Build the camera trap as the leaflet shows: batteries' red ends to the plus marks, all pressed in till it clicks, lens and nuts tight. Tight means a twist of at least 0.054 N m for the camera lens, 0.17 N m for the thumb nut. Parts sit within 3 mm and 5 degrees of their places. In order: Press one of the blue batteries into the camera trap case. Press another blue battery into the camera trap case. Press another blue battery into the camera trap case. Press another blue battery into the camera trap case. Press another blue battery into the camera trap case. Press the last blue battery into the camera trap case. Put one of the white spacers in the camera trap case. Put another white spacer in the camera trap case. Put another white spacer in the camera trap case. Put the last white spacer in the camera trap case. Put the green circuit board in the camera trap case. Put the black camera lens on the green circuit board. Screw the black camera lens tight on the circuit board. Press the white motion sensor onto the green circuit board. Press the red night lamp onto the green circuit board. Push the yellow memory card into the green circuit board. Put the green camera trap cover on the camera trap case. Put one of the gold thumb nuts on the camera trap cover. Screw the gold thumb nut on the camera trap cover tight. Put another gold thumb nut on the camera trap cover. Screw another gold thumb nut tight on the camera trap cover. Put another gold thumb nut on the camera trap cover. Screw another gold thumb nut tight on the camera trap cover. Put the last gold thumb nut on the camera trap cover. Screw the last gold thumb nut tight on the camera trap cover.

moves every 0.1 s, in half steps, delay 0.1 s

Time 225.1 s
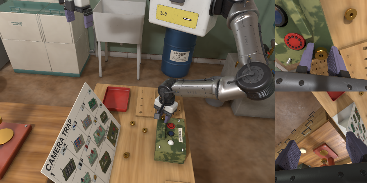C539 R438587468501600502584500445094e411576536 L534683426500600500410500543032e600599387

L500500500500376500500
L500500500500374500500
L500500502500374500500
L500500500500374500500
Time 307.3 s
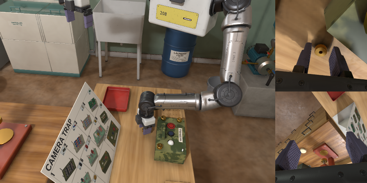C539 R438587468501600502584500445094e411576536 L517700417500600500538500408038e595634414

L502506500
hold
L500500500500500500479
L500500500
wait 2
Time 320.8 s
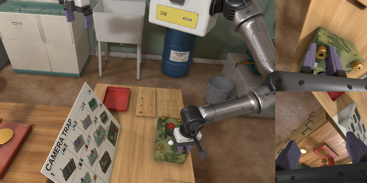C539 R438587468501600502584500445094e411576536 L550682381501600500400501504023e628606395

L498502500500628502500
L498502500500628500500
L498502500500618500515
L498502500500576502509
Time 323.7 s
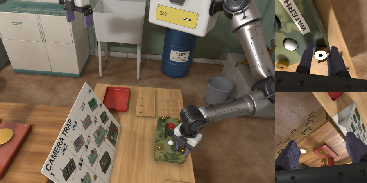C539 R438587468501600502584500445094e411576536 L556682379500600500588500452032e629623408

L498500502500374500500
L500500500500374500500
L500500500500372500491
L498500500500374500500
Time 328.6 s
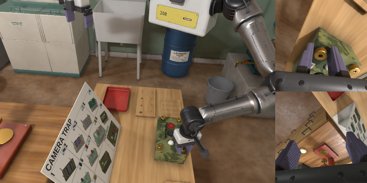C539 R438587468501600502584500445094e411576536 L550683379500600500412500452031e628609397

L500500502500372500500e502520514
L500500500500372500500
L498500500500372500500
L500502500500374500500
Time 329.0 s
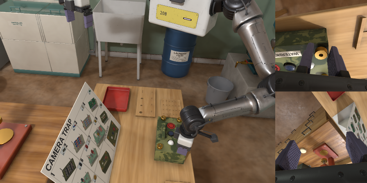C539 R438587468501600502584500445094e411576536 L552683377500600500483500401031e629614400

L500502500500374500500
L500500500500374500500
L500500500500372500500
L500500500500372500500e500526520
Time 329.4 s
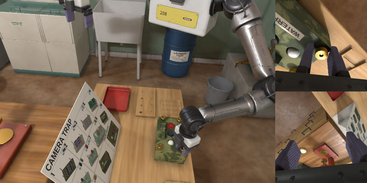C539 R438587468501600502584500445094e411576537 L555683378500600500567500425031e629620405

L500500500500374500500
L498498500500374500500
L500498500500372500500
L500500502500372500500
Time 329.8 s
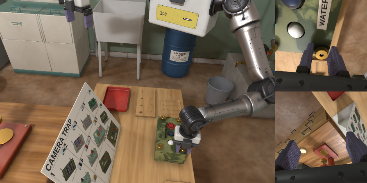C539 R438587468501600502584500445094e411576536 L556682381499600500600501506031e628626410

L500500500500374500492
L500500500500374500500e486532533
L500502500500382500486
L500502500500422500500
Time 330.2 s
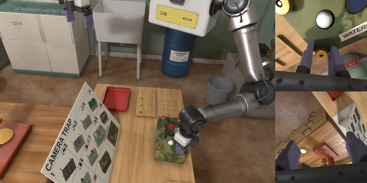C539 R438587468501600502583500445094e411576536 L555682383499600500559500581031e626633417

hold
hold
L500498500498508500500
L500498500498550500492
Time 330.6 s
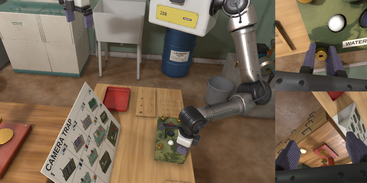C539 R438587468501600502584500445094e411576536 L554683384499600500548500588024e625634419

L500500500500596500500
L500500500500622500500
L500500500500626500500
L500500500500628500500e511460461
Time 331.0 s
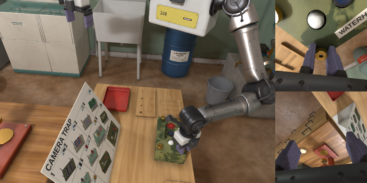C539 R438587468501600502584500445094e411576536 L556683382499600500596501529024e628628413

L500500500500628500500
L498500498500626500500
L498500498500626500500
L498500498500626500500
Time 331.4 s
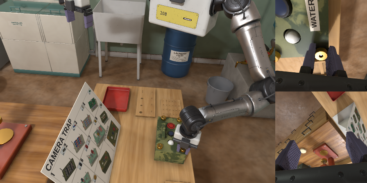C539 R438588468501600502584500445094e411576536 L556683379500600501583501444024e629621406

L498500498500628500500
L498500498500628500500
L496500498500626500500
L496500498500628500500
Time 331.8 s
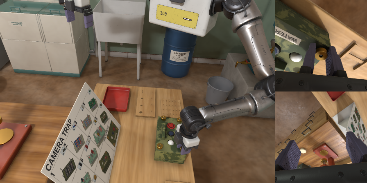C539 R438587468501600502584500445094e411576536 L554683377500600501507501400024e629615402

L496500500500628502500e497470477
L496498500500626502500
L496498500500626500500
L498498500500628500500
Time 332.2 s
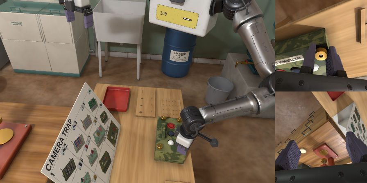C539 R438587468501600502584500445094e411576536 L551683378501600500427501432024e628610397

L498498502500628500500
L498498502500628500500
L498498502500626500500
L500498502500626500500
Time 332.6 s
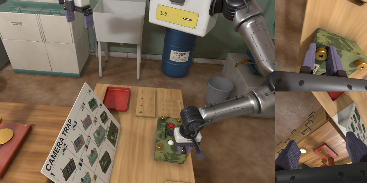C539 R438587468501600502584500445094e411576536 L550683381501600500401501516024e627605395

L500498502500626500500
L500498502500628500500
L500498500500620500515
L500498500500578500507
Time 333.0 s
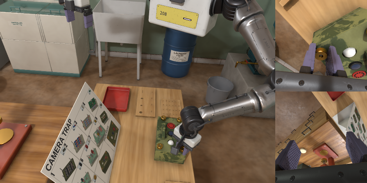C539 R438587468501600502584500445094e411576536 L551683383500600499441501581024e626602393

Le497488494
hold
hold
hold
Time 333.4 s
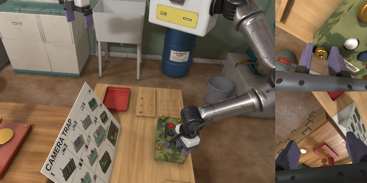C539 R438587468501600502584500445094e411576536 L551683383500600499461501592031e626600391

hold
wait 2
L500500500500454500500
L500500500500406500500
L500500502500382500500
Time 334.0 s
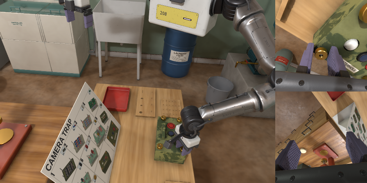C539 R438587468501600502584500445094e411576536 L551683383500600499443501582031e626602392

L502502502500382500500
L500502502500382500500
L500500500500380500500
L500500500500380500500
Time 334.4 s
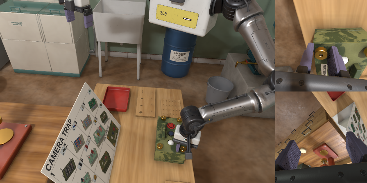C539 R438587468501600502584500445094e411576536 L550683381500600500401501513031e628606395

L500500500500380500500
L500500500500382500500e505516511
L500498500500382500500
L500498500500380500500
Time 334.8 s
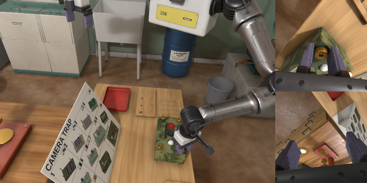C539 R438587468501600502584500445094e411576536 L551683378500600500425500434031e629610398

L500500500500380500500
L498502502500382500500
L498502500500382500500
L500500498500380500500
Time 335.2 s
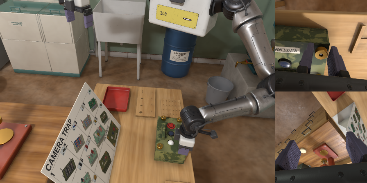C539 R438587468501600502584500445094e411576536 L553683377500600501499501400031e629615401

L500500498500380500500
L500500500500382500500e500522518
L500502500500380500500
L500500500500380500500
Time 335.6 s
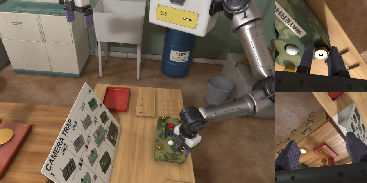C539 R438587468501600502584500445094e411576536 L555683378500600500574501433031e629620406

L500502502500380500500
L500500502500382500500
L500500500500382500500
L500500500500380500500e491530527
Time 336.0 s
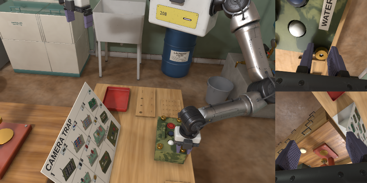C539 R438587468501600502584500445094e411576536 L556683381499600500599501511031e628627411

L500500500500380500477
L500500500500382500500
L500500500500388500469
L500500500500428498500
